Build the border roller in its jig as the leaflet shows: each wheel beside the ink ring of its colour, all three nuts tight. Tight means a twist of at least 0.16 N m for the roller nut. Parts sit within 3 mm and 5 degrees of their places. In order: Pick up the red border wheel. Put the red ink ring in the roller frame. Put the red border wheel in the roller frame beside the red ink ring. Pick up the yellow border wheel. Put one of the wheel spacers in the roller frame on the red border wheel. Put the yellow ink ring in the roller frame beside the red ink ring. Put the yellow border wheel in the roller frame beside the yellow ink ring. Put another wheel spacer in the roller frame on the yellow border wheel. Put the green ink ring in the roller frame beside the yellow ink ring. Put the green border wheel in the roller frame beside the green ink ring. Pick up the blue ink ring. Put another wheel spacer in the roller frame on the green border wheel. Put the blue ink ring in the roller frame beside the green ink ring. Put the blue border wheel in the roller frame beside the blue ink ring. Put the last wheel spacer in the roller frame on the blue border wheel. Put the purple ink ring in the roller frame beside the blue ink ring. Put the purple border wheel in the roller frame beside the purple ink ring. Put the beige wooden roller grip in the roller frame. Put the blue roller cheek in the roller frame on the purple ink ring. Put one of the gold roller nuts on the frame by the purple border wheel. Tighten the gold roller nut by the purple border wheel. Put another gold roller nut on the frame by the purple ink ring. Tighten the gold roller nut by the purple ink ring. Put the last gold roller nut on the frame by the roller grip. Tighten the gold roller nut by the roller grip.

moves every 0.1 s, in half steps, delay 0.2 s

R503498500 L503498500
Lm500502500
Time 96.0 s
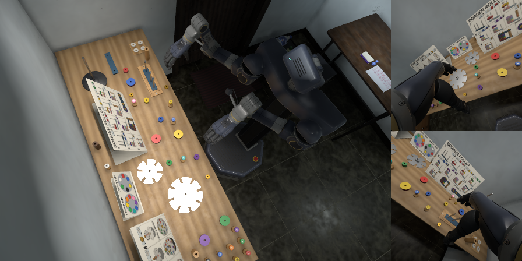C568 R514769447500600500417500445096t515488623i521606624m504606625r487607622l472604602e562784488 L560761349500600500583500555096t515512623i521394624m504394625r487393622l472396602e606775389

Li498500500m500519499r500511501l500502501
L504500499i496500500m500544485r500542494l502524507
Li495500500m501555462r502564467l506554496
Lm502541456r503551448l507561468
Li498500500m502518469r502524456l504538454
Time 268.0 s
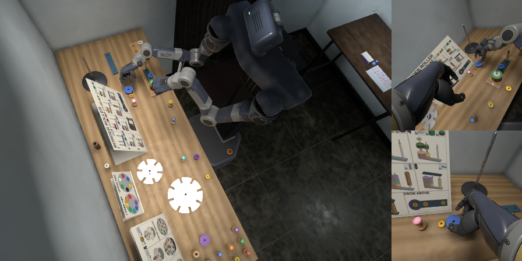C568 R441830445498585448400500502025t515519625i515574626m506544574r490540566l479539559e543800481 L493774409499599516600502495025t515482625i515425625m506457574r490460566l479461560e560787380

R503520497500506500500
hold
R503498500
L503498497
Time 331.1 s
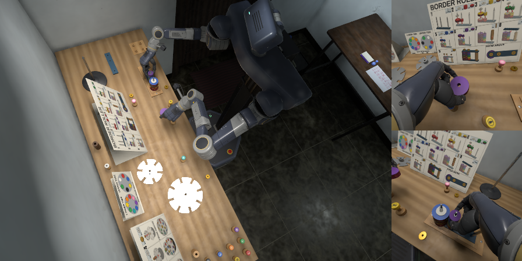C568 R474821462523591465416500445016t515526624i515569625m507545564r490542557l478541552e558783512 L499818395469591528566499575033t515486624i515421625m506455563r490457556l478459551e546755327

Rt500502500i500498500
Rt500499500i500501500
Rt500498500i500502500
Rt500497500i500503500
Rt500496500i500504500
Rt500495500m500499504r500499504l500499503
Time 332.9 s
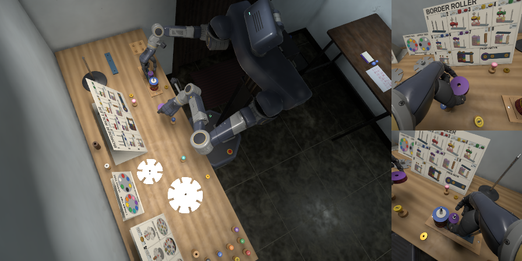C568 R474814463523591465416500445025t514519624i515575626m507544574r490541565l478540559e557780515 L494814406469591528566499575033t515486624i515421625m506455563r490457556l478459551e540753339

R442520508 L476480592e479494595
R427520491 L476482595e486492597
R424522483 L475482594e493488596
R433526480 L474482590e499486593
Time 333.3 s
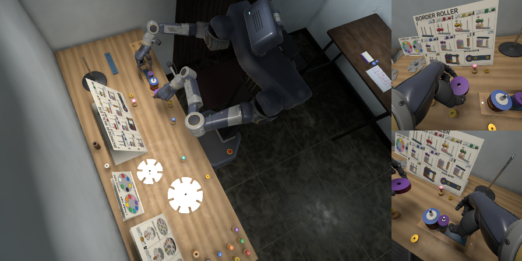C568 R465815465524590464416500445025t514519624i515575626m507544574r490540566l478539560e549779515 L489810424469591528566499575033t515486624i515421625m506455563r490457556l478459551e536752355

R451524488 L475488583501502501500e506488587
R466520496 L480496570
R483510499 L487510545
L495522518
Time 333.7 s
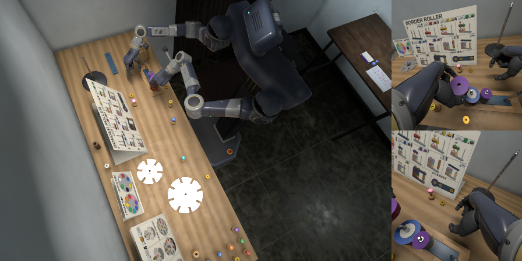C568 R450821462524590465416501445025t514519624i515575626m507544574r490540566l478539560e534776512 L482807445469591528566499575033t515486624i515421625m506455563r490457556l478459551e535750376

L500514503
L501504499
hold
hold
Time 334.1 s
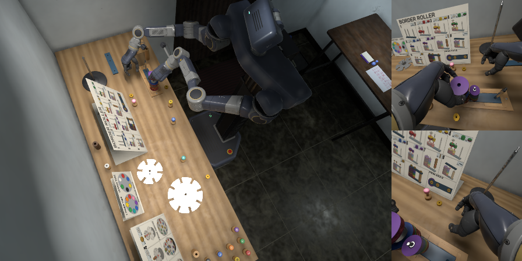C568 R447823462523591465416500445025t514519624i515575626m507544574r490540566l478539560e532776511 L480810451469591528566499575033t515486624i515421625m506455563r490457556l478459551e537751384

hold
hold
L503498497
L504498496
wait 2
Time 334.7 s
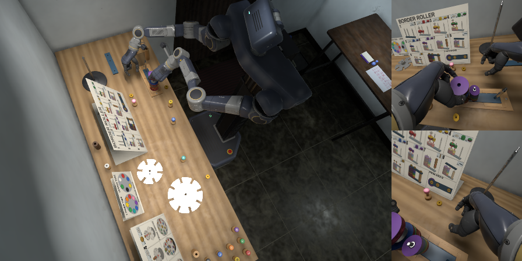C568 R447823462523591465416500445025t514519624i515575626m507544574r490540566l478539560e532776511 L480810451469591528566499575033t515486624i515421625m506455563r490457556l478459551e537751383

hold
L504500499
L504504496499500501500
L503508494
L502508496
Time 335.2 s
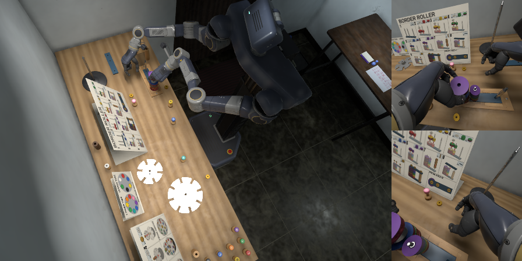C568 R447823462523591465416500445025t514519624i515575626m507544574r490540566l478539560e532776511 L480811451469591528566500575033t515486624i515421625m506455563r490457556l478459551e537751383

L503508497
L501508499
L501506499
L503508500
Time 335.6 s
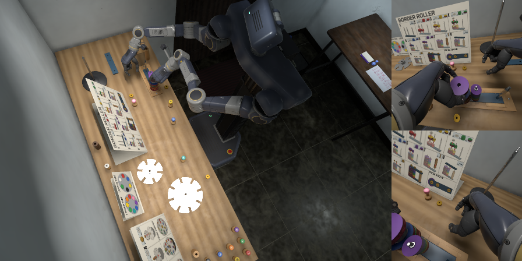C568 R447823462523591465416500445025t514519624i515575626m507544574r490540566l478539560e532776511 L480813450469591528566500575033t515486624i515421625m506455563r490457556l478459551e538753383

L503510500
L504510499
L504508499
L503508500
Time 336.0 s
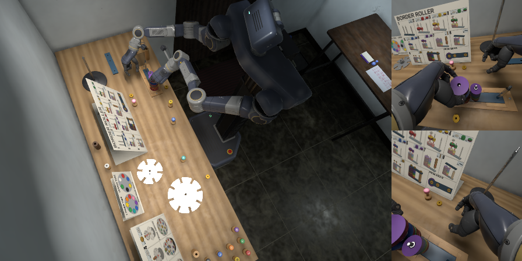C568 R447823462523591465416500445025t514519624i515575626m507544574r490540566l478539560e532776511 L480816450469591528566500575033t515486624i515421625m506455563r490457556l478459551e538754384

L501508499
L503508497
L503506497
hold
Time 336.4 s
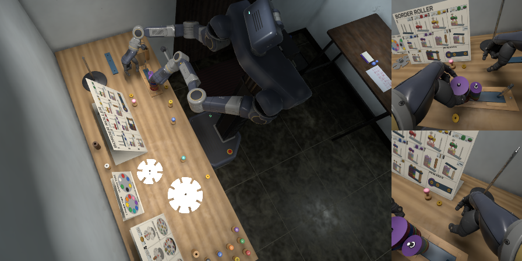C568 R447823462523591465416500445025t514519624i515575626m507544574r490540566l478539560e532776511 L480818450469591528566500575033t515486624i515421625m506455563r490457556l478459551e539755384

hold
hold
L503508497
L503516497
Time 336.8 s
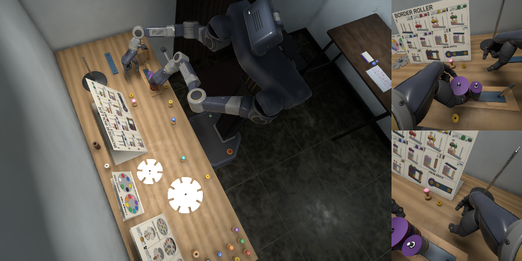C568 R447823462523591465416500445025t514519624i515575626m507544574r490540566l478539560e532776511 L480818450469591528566500575033t515486624i515421625m506455563r490457556l478459551e539755384

L503512497
hold
Lt499491499l500499500
hold
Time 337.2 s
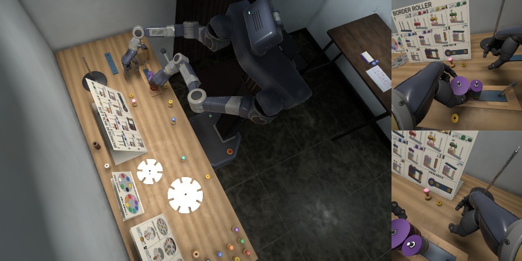C568 R447823462523591465416500445025t514519624i515575626m507544574r490540566l478539560e532776511 L480821450469591528566500575033t515486624i515421625m506455563r490457556l478459551e540757385

Lt499493500i500507500
Lt500498500i500502500l500501500
Lt500501500i500499500
Lt500502500i500498500
Lt500503500i500496500
Lt500504500i500495500
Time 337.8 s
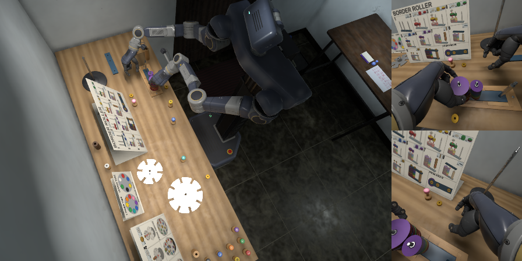C568 R447823462523591465416500445025t514519624i515575626m507544574r490540566l478539560e532776511 L480821450469591528566500575035t515488624i515420625m506455563r490457556l478459551e540757385

Lt500504500i500495500m500501505r500502504l501501504
Lm500500506r500503504l501502506
Li500498500m500500506r500502506
Lm500500506
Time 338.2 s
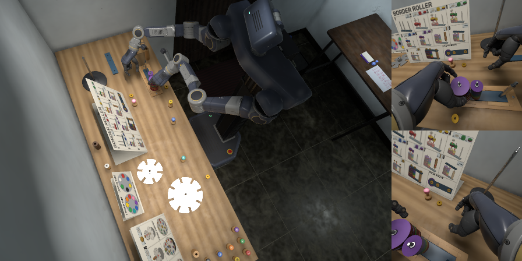C568 R447823462523591465416500445025t514519624i515575626m507544574r490540566l478539560e532776511 L480821450469591528566500575042t515492624i515415626m506456567r490459559l478460554e540757385

Lm500501505l500500502
Lr500500502
L503494500m500500502r500500502l500500502e497492503
L503476500r500500502e493482498
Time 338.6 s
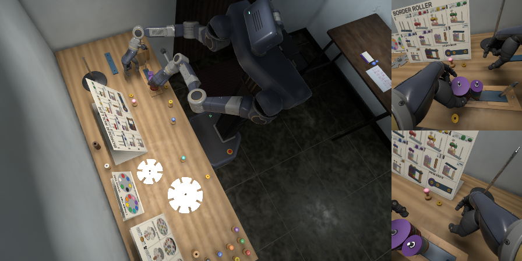C568 R447823462523591465416500445025t514519624i515575626m507544574r490540566l478539560e532776511 L480821450469591528566500575043t515493624i515414626m506457573r490460563l478461557e540756385

L504460499r500500502l501500502
L504472499r500500502
hold
L503498500
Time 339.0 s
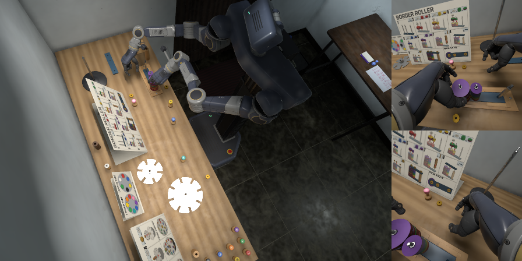C568 R447823462523591465416500445025t514519624i515575626m507544574r490540566l478539560e532776511 L480815450468591528566500575043t515493624i515414626m506457574r490460565l479461560e538753384

hold
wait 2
L506484489500498500500
L512474475499496499500
L519478447497494497500
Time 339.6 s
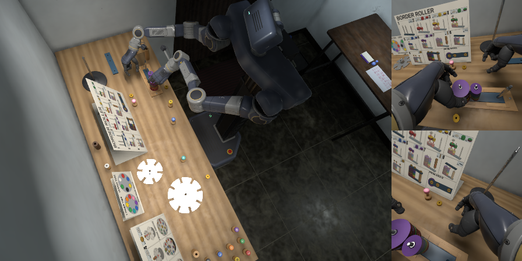C568 R447823462523591465416500445025t514519624i515575626m507544574r490540566l478539560e532776511 L481814449469591527566500575043t515493624i515414626m506457574r490460566l479461560e538753383

R504494496 L527490423497494497500e487498430
R509478483 L529496408497494497500e491500416
R518460467 L528496401497494497500e497504411
R533456450501498504500 L527498396497494497500e504504407
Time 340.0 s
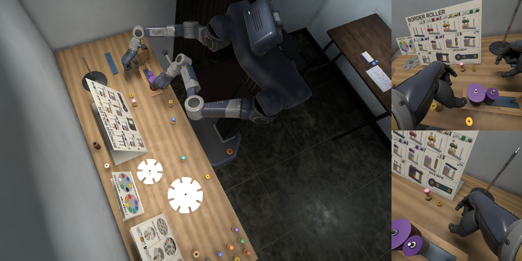C568 R448822461523591464416500445025t514519624i515575626m507544574r490540566l478539560e532776511 L485811437469592525563500578043t515493624i515414626m506457574r490460566l479461560e536752373

R549462438503496506500 L528500395497494497500e509502407
R562474429501496504500 L527500396499494496500e516502409
R572488425501496504500 L525500398497494497500e523502410
R577496427503496506500 L527500399497494497500e527496415
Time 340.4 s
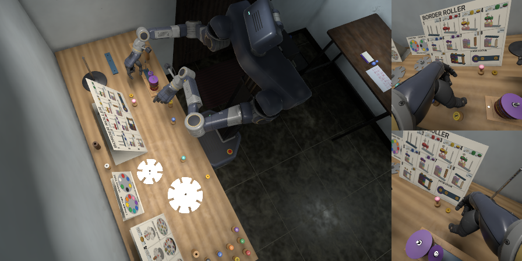C568 R458813448521592466417498444025t514519624i515575626m507544574r490540566l478539560e538778512 L491811411470593522559500581043t515493624i515414626m506457574r490460566l479461560e537753347

R578504428503494506500 L528500401e535494414
R578510428503494506500 L530498399499496499500e542492413
R578512428503494506500 L532500397497494497500e549488414
R575512428503494506500 L531498398497494497500e554484417
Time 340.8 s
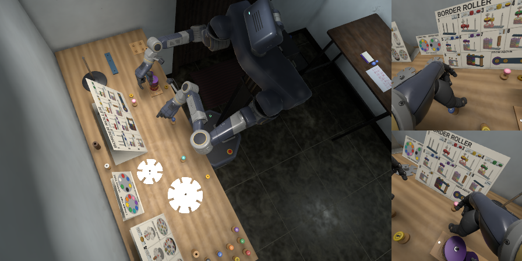C568 R474814431518593469420496441025t514519624i515575626m507544574r490540566l478539560e546783510 L497811388471594520556500583043t515493624i515414626m506457574r490460566l479461560e545752327

R572512425503492506500 L528498401497496497500e560482423
R567512422504490507500 L525498401497496497500e567480425
R561510419504486507500 L525498401497494497500e571476429
R559510416505484506500 L525500401e575470436
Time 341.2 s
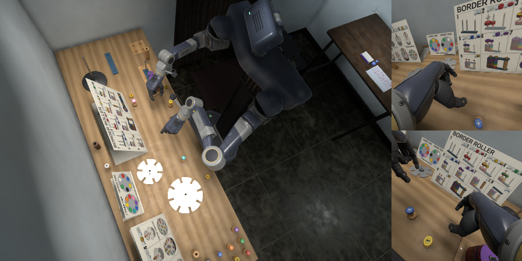C568 R490817415515595472424493436025t514519624i515575626m507544574r490540566l478539560e551789505 L503811366472594517553500585043t515493624i515414626m506457574r490460566l479461560e559748309

R554512414505484506500 L527500402500496497500e582468441
R550514410505480506500e490540427 L528500401499494496500e583472451
R545514413505478506500e515550402 L528500406497494497500e579472462
R532510435504484504500e530542412 L521500431e559478475
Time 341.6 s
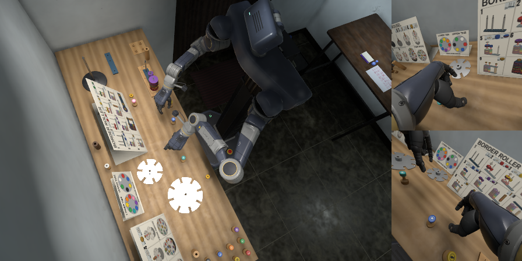C568 R500820398514596477432492427025t514519624i515575626m507544574r490540566l478539560e548794497 L508811346473595516550500586043t515493624i515414626m506457574r490460566l479461560e572743299

R519504461501490504500e525526439 L514498460e536486486
R512502475500492503500 L511496474499498499500
R511502476501492501500 L510496475
R510504475501492501500e529514443 L510498475
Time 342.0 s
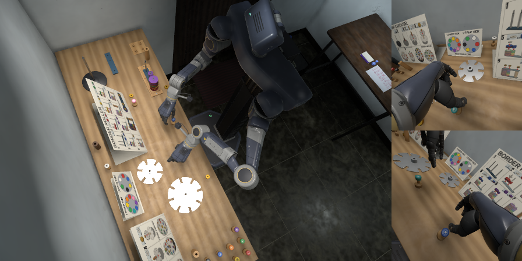C568 R507822384513597481441492419025t515519624i515575626m507544574r490540566l478539560e553803477 L512811331474596514548500588043t515493624i515414626m506457574r490460566l479461560e587738292

R514508476503492503500e574514410 L511498474500498500500
R515506469503490503500e606504367 L513498467
R518504443504484504500e584490352 L518498446499498499500
R524506420505476506500 L524500426497496497500e556472490
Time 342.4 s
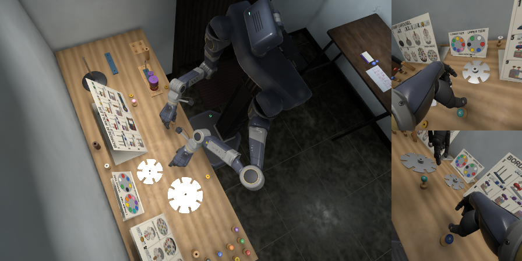C568 R509823378513598484447493415025t515519624i515575626m507544574r490540566l478539560e567805457 L514811325474596514547500588043t515493624i515414626m506457574r490460566l479461560e594736290

R516504409505470509500 L526500413499496499500e561470493
R515508404505468509500 L525498406499496499500e561468498
R512508404505468509500 L527496402499494499500e555466501
R511506406505466509500 L527496402497494497500
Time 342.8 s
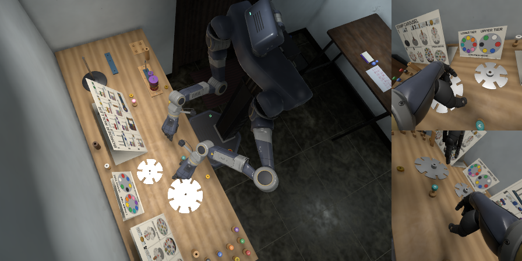C568 R513825358511599491467495406025t515519624i515575626m507544574r490540566l478539560e573800430 L520811305476596512545500590043t515493624i515414626m506457574r490460566l479461560e607729289

R511510406504466510500 L527496402499496496500
R511518406504466510500 L527498402500496497500e530474505
R506528410502468511500 L527496402499494499500e521472505
R501536415501472510500 L528496403497494497500e513476505
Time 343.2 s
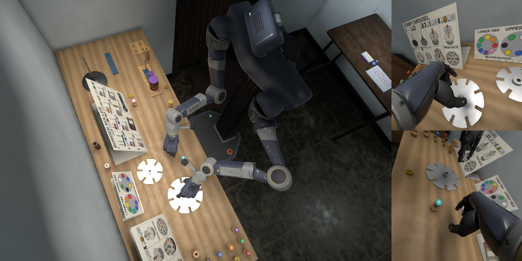C568 R515828336505600498494499400025t515519624i515575626m507544574r490540566l478539560e567791414 L525811282478597511541499591043t515493624i515414626m506457574r490460566l479461560e616722290

R496538433500478506500 L528496403497494497500e507478505
R493534457498488504500 L528498403e500484503
R497524481499496501500 L528498403497496497500e506502500
L531498404497494497500e506518497
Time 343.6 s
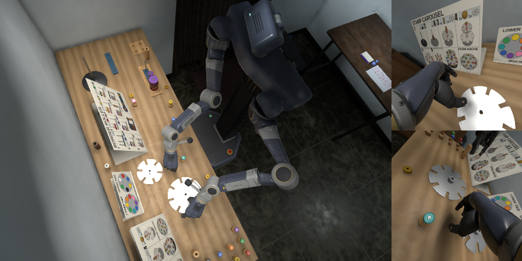C568 R513836321500600501511501401025t515519624i515575626m507544574r490540566l478539560e558783404 L532811260479597509538499593043t515493624i515414626m506457574r490460566l479461560e618718291

L529500405497494497500e504534496
R503500503 L528500403497494497500e502542496
L529504402497494497500
L528502401497496497500
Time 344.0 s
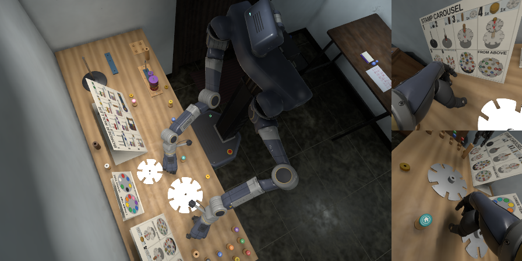C568 R513837320500600500511500401025t515519624i515575626m507544574r490540566l478539560e558783404 L538811237481598507533500594043t515493624i515414626m506457574r490460566l479461560e619724290

L526502408497496497500
L526506419497494497500
L519516444
L510526472499498499500
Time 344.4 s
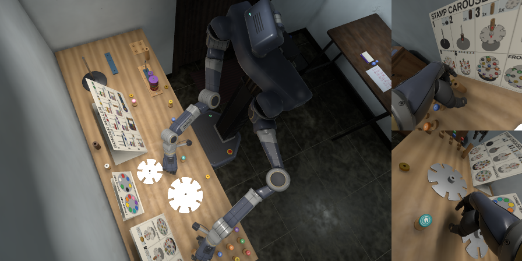C568 R513837320500600500511500401025t515519624i515575626m507544574r490540566l478539560e558783404 L544813216482598506530500596043t515493624i515414626m506457574r490460566l479461560e615735289

L503520492e475516499
L501506501e489502500
hold
hold
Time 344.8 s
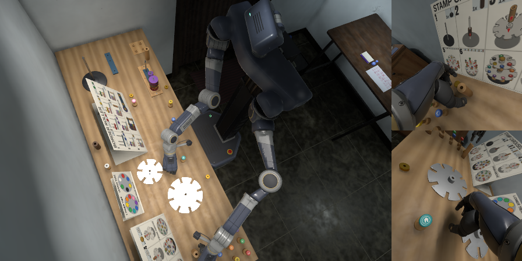C568 R513837320500600500511500401025t515519624i515575626m507544574r490540566l478539560e558783404 L545817211483598506529500596043t515493624i515414626m506457574r490460566l479461560e611739290

L500496503499500499500
hold
hold
R500500506
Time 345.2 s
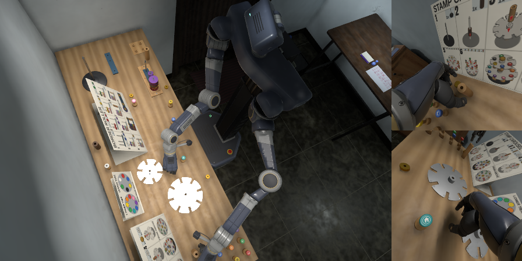C568 R513837320500600500511500401025t515519624i515575626m507544574r490540566l478539560e558783404 L545817211484599505529500596043t515493624i515414626m506457574r490460566l479461560e611739290

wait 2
R500498503
Lt500501500i500498500m500500501
Lt500506501i502493501m499498516
Lt500512501i506488501m499481539
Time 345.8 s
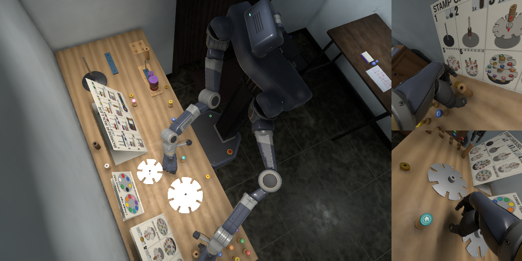C568 R513837321500600500511500401025t515519624i515575626m507544574r490540566l478539560e558783404 L545817211484599505529500596043t515493624i515414626m506457574r490460566l479461560e611739289

Lt500516499i506487500m500457547
Lt500513498i504489498m501447533
Li504493498m501458513
Lm501475501
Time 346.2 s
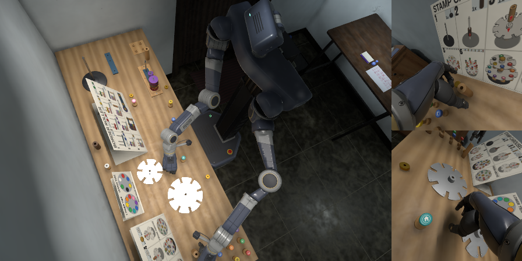C568 R513837321500600500511500401025t515519624i515575626m507544574r490540566l478539560e558783404 L545817211484599505529500596069t515505625i520401626m505440613r490460566l479461560e611739289

hold
hold
hold
Lt500487501i500508501m500509500
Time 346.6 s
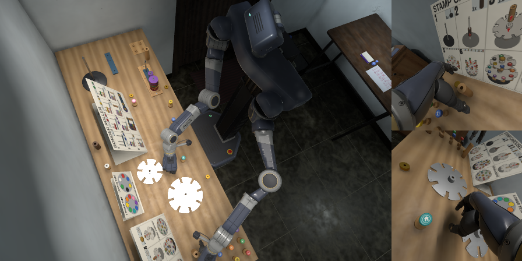C568 R513837321500600500511500401025t515519624i515575626m507544574r490540566l478539560e558783404 L545817211484599505529500596096t515512623i524394624m506394625r490460566l479461560e611739289

Lt500483501i500512501m500512500
L500498503t500485501i500513501m500512500
Lt500487500i500511500m500512500
Lt500487500i500511500m500512500
Lt500494500i500510500m500512500
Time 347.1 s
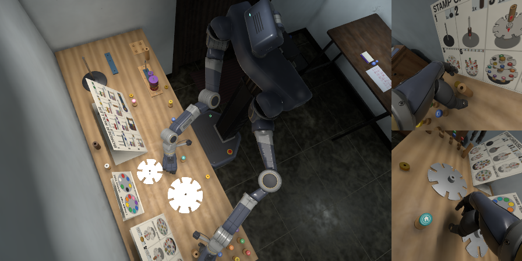C568 R513837321500600500511500401025t515519624i515575626m507544574r490540566l478539560e558783404 L545817211484599505529500596074t515496624i524408626m506407625r490460566l479461560e611739290

Lt500495500i500510500m500506500
Lt500497500i500505500m500505500
Li500504500m500504500
Lm500503500l500500499
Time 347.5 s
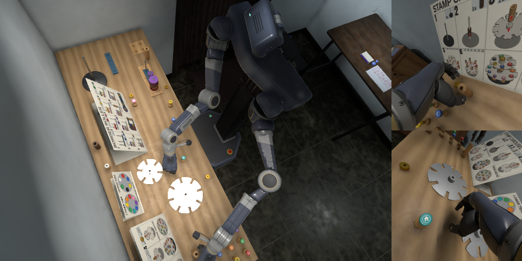C568 R513837321500600500511500401025t515519624i515575626m507544574r490540566l478539560e558783404 L545817211484599505529500596053t515487624i524419626m506419625r490460566l479461560e611739289

Lt500494499i500505499m500504499r500500497l500500498
Lt500499500i500500499m500501500r499500500l499500500
L501504504i500499500r500500501l500500501
L501520507500498500500
L501530507m500499500
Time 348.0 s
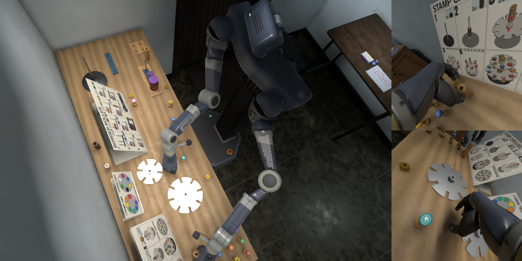C568 R513837321500600500511500401025t515519624i515575626m507544574r490540566l478539560e558783404 L545817211484599505529500596043t515482624i524424625m506424625r490460565l478461559e611740290

L501532504t500501500
L500522503
hold
L501498504499500501500
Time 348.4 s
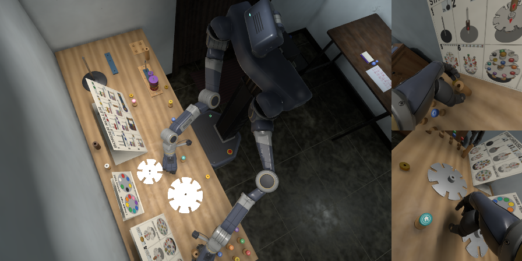C568 R513837321500600500511500401025t515519624i515575626m507544574r490540566l478539560e558783404 L545824212484599505528499596045t515483624i524423625m506423625r490460566l479461560e609745290

hold
hold
hold
hold
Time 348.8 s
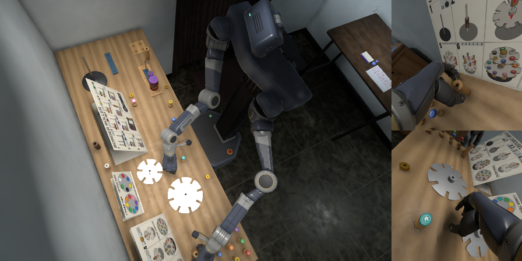C568 R513837321500600500511500401025t515519624i515575626m507544574r490540566l478539560e558783404 L545825212483598505528500596046t515484624i524423625m506422625r490460566l479461560e609745290

hold
L498496507
L497494508
hold
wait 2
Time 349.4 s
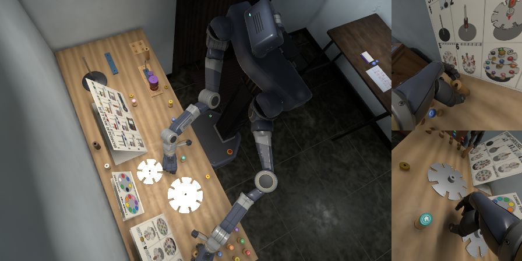C568 R513837321500600500511500401025t515519624i515575626m507544574r490540566l478539560e558783404 L544824212483598505528500596046t515484624i524423625m506422625r490460566l479461560e609744290

L504498504t500492500i500508500m500508500
L506498503t500488500i500512500m500512500
Lt500488500i500513500m500512500
Lt500490500i500506500m500505500
Lt500501500i500505500m500502500
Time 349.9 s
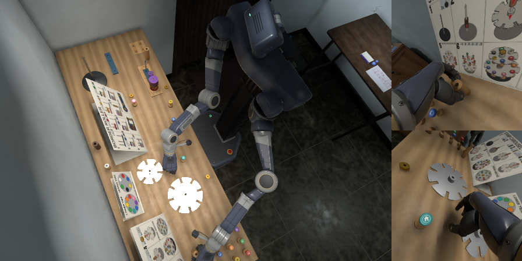C568 R513837321500600500511500401025t515519624i515575626m507544574r490540566l478539560e558783404 L545825212483598505528500596029t515475624i524431626m506431625r490460566l479461560e609744290

Lt500498499i499502499m500502499r500500499l500500499
Lt501494498i499504499m500505498r500500497l500500497
Lt501491498i499502499l501500497
Lt501491498i500504499m500505499r500500497
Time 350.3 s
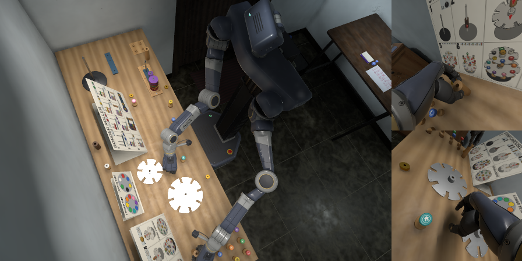C568 R513837321500600500511500401025t515519624i515575626m507544574r490540566l478539560e558783404 L545825212483598505528500596023t515473624i524436625m506434625r490460565l479461559e609744290

Lr500500497l501499497
Lt500492498
Lr500500497
Lr500500497l500500498
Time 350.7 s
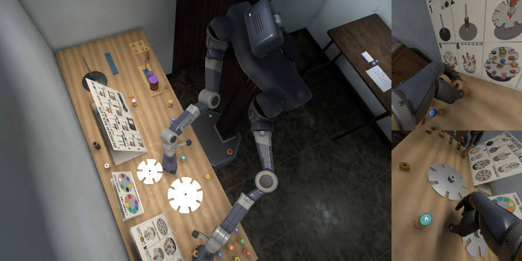C568 R513837321500600500511500401025t515519624i515575626m507544574r490540566l478539560e558783404 L545825212483598505528500596022t515472624i524436625m507435626r490460562l479460556e609744290

hold
R501494504 L501494504r500499497l500500498
R497474508494506500500 L501480510
R495450515489514500500 L499464520
R490432528484522501500 L495458548r499499499l500499499e527444497
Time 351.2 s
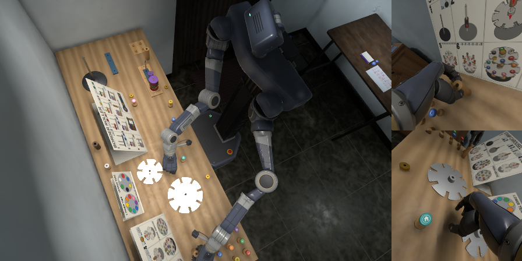C568 R513836321500600499510499401025t515519624i515575626m507544574r490540566l478539560e559784405 L545824212483598505528500596022t515472624i524436625m507434626r490459558l479460553e610743290

R484426542482526501500 L491460576e527426497
R479436554480528499500 L488464593e524426502
R473448565480528502500e531528539 L483470600r500499499l500499499e522450504
R467458574479528503500e525530548 L480474600e524472505
